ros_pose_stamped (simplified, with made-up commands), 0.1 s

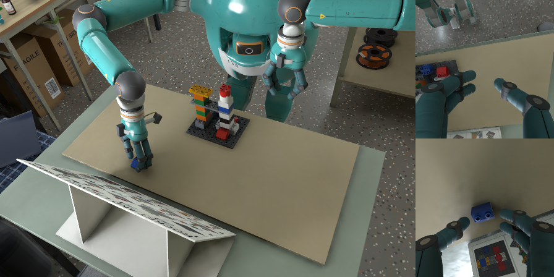R 607 -170 37, 26 -5 -97, 45 89 7, 45, tips 0 -32 146, 12 30 147, -12 31 147. L 356 177 173, 2 -1 -100, 29 96 -1, 27, tips 0 23 146, 12 -21 147, -12 -22 147. Base. Camera 1056 305 784, -59 -31 -75, -38 92 -8
right_pose: {position: {x: 0.6071, y: -0.1703, z: 0.0370}, orientation: {x: 0.232, y: 0.964, z: 0.005, w: 0.131}}
right_gripper: {position: 0.0453}
right_thumb: {thumb_x: 0.0000, thumb_y: -0.0317, thumb_z: 0.1457}
right_index: {index_x: 0.0115, index_y: 0.0305, index_z: 0.1465}
right_middle: {middle_x: -0.0115, middle_y: 0.0308, middle_z: 0.1466}
left_pose: {position: {x: 0.3561, y: 0.1770, z: 0.1733}, orientation: {x: 0.146, y: 0.989, z: -0.004, w: 0.009}}
left_gripper: {position: 0.0272}
left_thumb: {thumb_x: 0.0000, thumb_y: 0.0229, thumb_z: 0.1459}
left_index: {index_x: 0.0115, index_y: -0.0212, index_z: 0.1467}
left_middle: {middle_x: -0.0115, middle_y: -0.0216, middle_z: 0.1468}
base: {forward: 0.0000, left: 0.0000, turn_left: 0.000}

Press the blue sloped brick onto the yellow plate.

right_pose: {position: {x: 0.6070, y: -0.1702, z: 0.0341}, orientation: {x: 0.232, y: 0.964, z: 0.005, w: 0.131}}
right_gripper: {position: 0.0455}
right_thumb: {thumb_x: 0.0000, thumb_y: -0.0318, thumb_z: 0.1456}
right_index: {index_x: 0.0115, index_y: 0.0311, index_z: 0.1465}
right_middle: {middle_x: -0.0115, middle_y: 0.0306, middle_z: 0.1465}
left_pose: {position: {x: 0.3794, y: 0.2069, z: 0.1861}, orientation: {x: 0.193, y: 0.981, z: -0.001, w: 0.007}}
left_gripper: {position: 0.0407}
left_thumb: {thumb_x: 0.0000, thumb_y: 0.0285, thumb_z: 0.1459}
left_index: {index_x: 0.0115, index_y: -0.0279, index_z: 0.1467}
left_middle: {middle_x: -0.0115, middle_y: -0.0278, middle_z: 0.1468}
base: {forward: 0.0002, left: 0.0000, turn_left: 0.000}
